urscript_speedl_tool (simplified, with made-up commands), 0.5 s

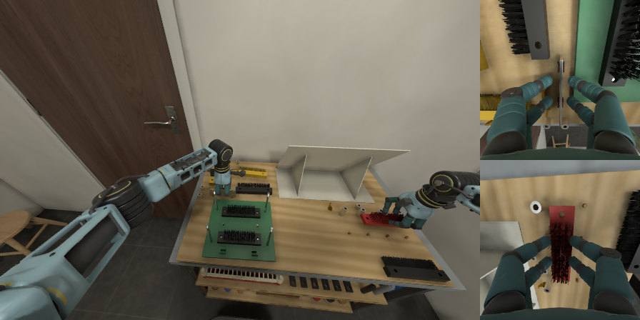R 557 538 298, 1 99 14, -9 14 -99, 25, tips 18 -20 130, 19 21 130, -19 21 130, -19 -20 130. L -69 568 442, 0 100 0, -8 0 -100, 22, tips 19 19 131, 19 -19 131, -19 -19 131, -19 19 131. Base. Head 4 41. Camera 627, 0 66 75, 100 0 0

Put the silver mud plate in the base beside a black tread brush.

right: speedl(in_tool([0.000, 0.000, 0.000, 0.00, 0.00, 0.00]), a=5)
right: rq_move(232)
right: set_thumb([0.000, 0.000, 0.000])
right: set_index([0.000, 0.000, 0.000])
right: set_middle([0.000, 0.000, 0.000])
right: set_ring([0.000, 0.000, 0.000])
left: speedl(in_tool([0.000, 0.000, 0.000, 0.00, 0.00, 0.00]), a=5)
left: rq_move(227)
left: set_thumb([0.000, -0.011, 0.000])
left: set_index([0.000, 0.012, 0.000])
left: set_middle([0.000, 0.014, 0.000])
left: set_ring([0.000, -0.015, 0.000])
set_base([0.000, 0.000, 0.000])
set_head([0.00, 0.00])
